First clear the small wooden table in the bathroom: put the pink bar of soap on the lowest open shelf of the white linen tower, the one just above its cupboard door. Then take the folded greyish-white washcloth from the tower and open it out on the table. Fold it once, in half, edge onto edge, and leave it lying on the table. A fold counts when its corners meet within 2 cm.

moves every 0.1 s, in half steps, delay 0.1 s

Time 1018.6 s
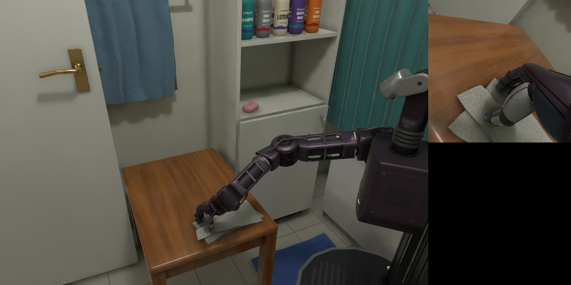C529 R493694450498600500432498573042t513512604i518566605m504567605r489567602l477569592e562634474

R501502497
R501502497
hold
hold
hold
R502502499
Ri500501500
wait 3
Rt501487500i500513499m499513499r500512500l500511498
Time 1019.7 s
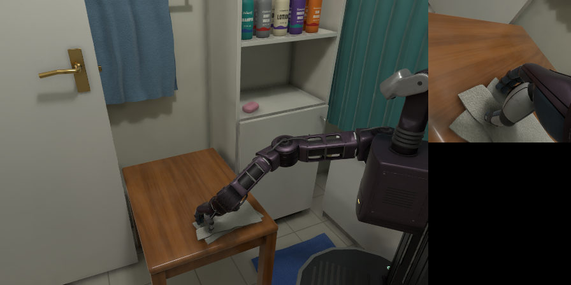C529 R493695450498600500432498573042t512512604i518567605m504567605r489567602l477569592e562634474

R503502497t501484500i500516499m499516499
R504502494t501483499i500516499m499515499
R506502493t500488499i500509499m500510499
R506502495t500492498
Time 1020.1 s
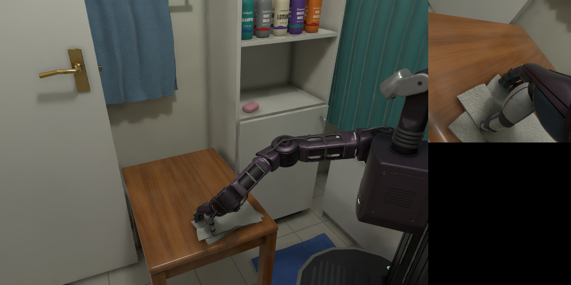C529 R493695449498600500432498573071t513498604i518583605m503582604r489579602l477580590e562634474

R506500495t500498500i500501500m501502500r500497500l500497501
R506500493t500508501i500494501m501496501
R506502493t500515502i500490502m500493501
R506502493t500516501i500490502m500493501
